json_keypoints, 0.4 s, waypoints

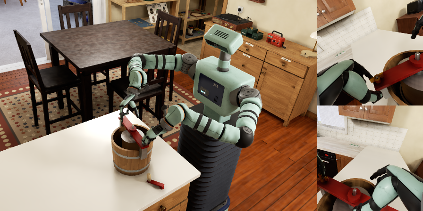R 588 -36 262, 6 57 -82, 99 -12 -1, 49, tips 13 -2 104, 13 81 105, 5 37 62. L 590 122 233, 1 -34 -94, -100 -4 0, 20, tips 13 -16 105, 13 -61 105, 5 -36 62. Base. Camera 1201 908 1087, -53 -64 -55, -80 60 7
{"right": {"points": [580.0, -104.3, 360.7, 553.4, -32.0, 262.5, 621.7, -40.0, 262.2], "thumb": [12.9, -2.4, 104.3], "index": [12.6, 81.1, 105.0], "middle": [5.3, 36.9, 62.0]}, "left": {"points": [588.9, 162.6, 345.7, 570.0, 121.6, 232.7, 610.2, 123.2, 232.5], "thumb": [13.2, -15.7, 104.6], "index": [12.9, -60.9, 105.3], "middle": [5.3, -36.3, 62.2]}, "base": [0.0, 0.0, 0.000]}

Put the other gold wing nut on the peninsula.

{"right": {"points": [580.0, -104.3, 360.7, 553.3, -32.1, 262.5, 621.7, -40.1, 262.1], "thumb": [12.1, -1.9, 104.3], "index": [13.0, 80.5, 104.8]}, "left": {"points": [594.4, 179.2, 338.5, 581.5, 122.1, 232.6, 611.8, 123.3, 232.6], "thumb": [13.2, -22.9, 104.6], "index": [13.0, -53.0, 105.3]}, "base": [0.1, 0.1, 0.000]}
